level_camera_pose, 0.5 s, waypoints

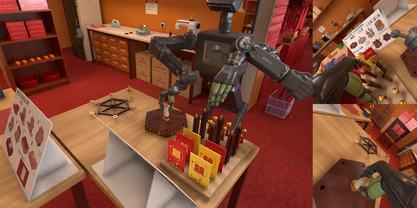R 52 553 909, 0 100 0, -85 -1 52, 22, tips 13 27 124, 23 65 126, 6 64 125, -10 43 56, -22 42 51. L 258 387 730, 0 100 0, 68 0 73, 96, tips 15 12 123, 21 -106 124, 4 -106 125, -13 -107 122, -28 -104 102. Base. Camera 626, 0 50 87, 100 0 0
R513638477500600500415499552022t500500500i500500500m500500500r500500500l500500500 L565597433500600500568500573096t500500500i500500500m500500500r500500500l500500500 B500500500

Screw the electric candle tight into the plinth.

R513638477500600500409500459046t501488500i500512499m500513500r500498506l500498505
